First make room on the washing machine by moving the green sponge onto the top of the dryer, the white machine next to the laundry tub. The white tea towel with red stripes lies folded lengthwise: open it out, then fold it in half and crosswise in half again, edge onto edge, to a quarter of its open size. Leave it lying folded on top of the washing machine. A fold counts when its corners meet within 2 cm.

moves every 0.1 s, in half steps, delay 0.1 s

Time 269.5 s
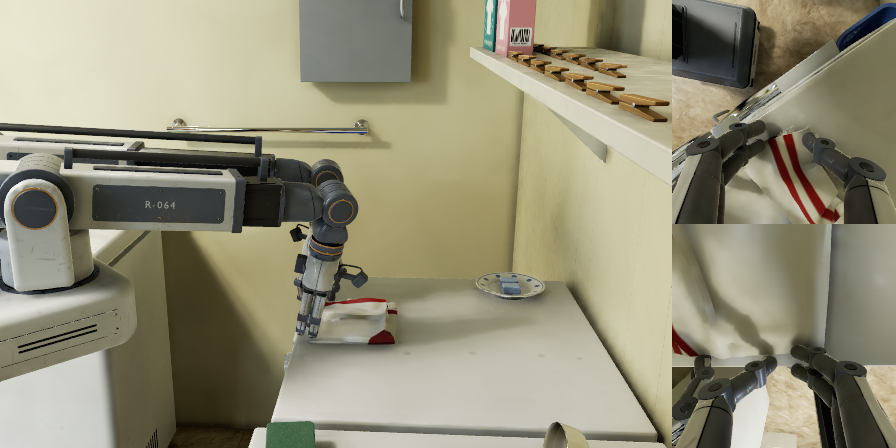C516 R491640556480597513487510401014t500484645i512515646m488515647e479578542 L496640588495600501567503574039t500528645i512473647m488472647e474577587

hold
L498502500
hold
hold
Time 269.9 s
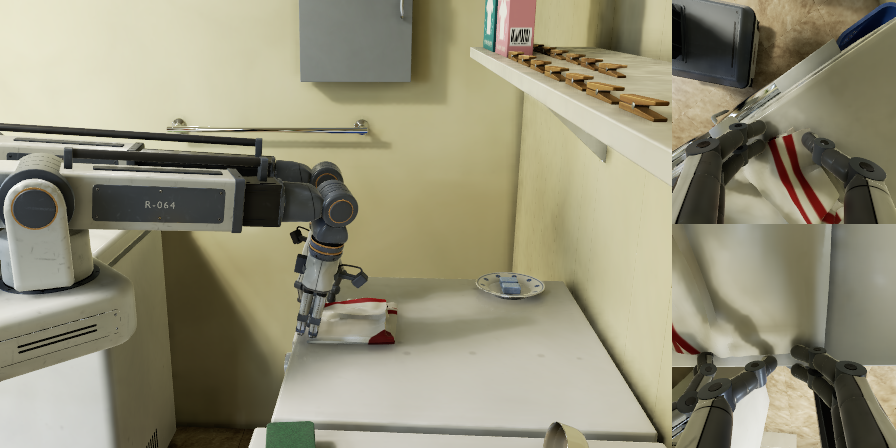C516 R491640556480597513487511401014t500484645i512515647m488515647e479578542 L496640588496600501567502574038t500528645i512473647m488472647e474578587

L498502499500496500500
L495502497500492500500t500497500i500503500m500503500
L493502498498490500500t500494499i500505499m500506499
L491500498498488500500t500493499i500506499
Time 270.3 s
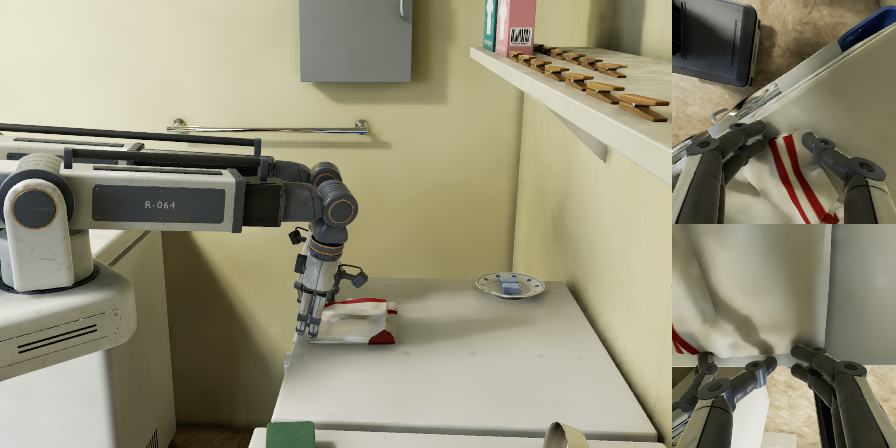C516 R491640556480597513487510401014t500484645i512515647m488515647e479578542 L496641588496600501564502577034t500526645i512475646m488474646e473578587

L491500496499486502500t500493499i500506499m500506499
L493500496500486502500t500495499i500505499m500505499
L495500497t500496499
Ri500506503 L496500499500496500500t500498500i500502500m500502500
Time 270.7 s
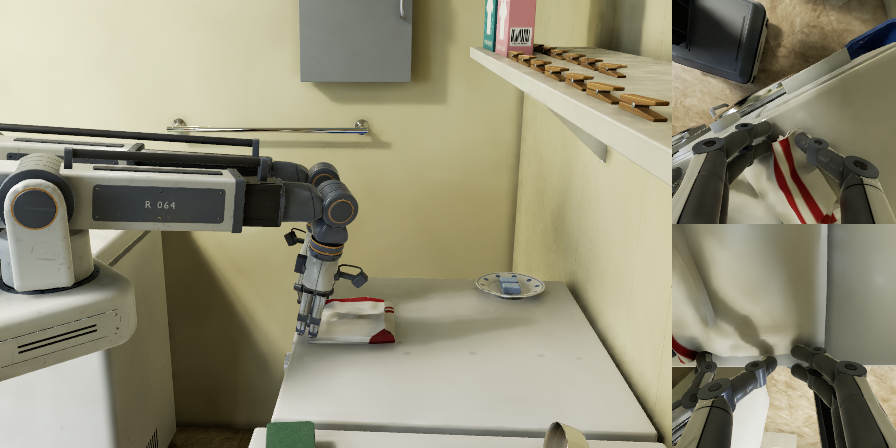C516 R491640556480597513487510401014t500484645i512515647m488515647e479578542 L495641587495600500557502582022t500519643i512480645m488480645e472578586

L498498500t500500501i500500501
Lt500502502m500500501
hold
Ri500506502
hold
L500494500
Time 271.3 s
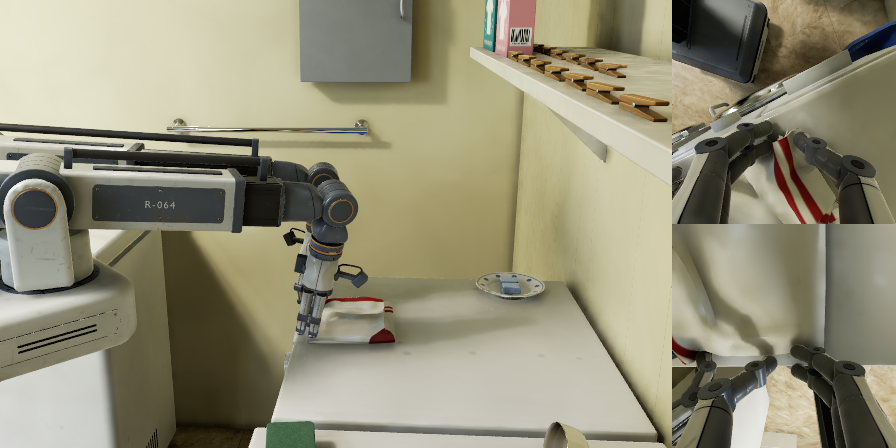C516 R491640556480597513487510401014t500484645i512515647m488515647e479578542 L495641587495600500556502583021t500519644i512480646m488480646e472578586

L500488500
L499476502t500503500i500498500m500498500
Ri500506501 L497468505t500504500i500497500m500497500
L498464509t500513500i500487500m500487500
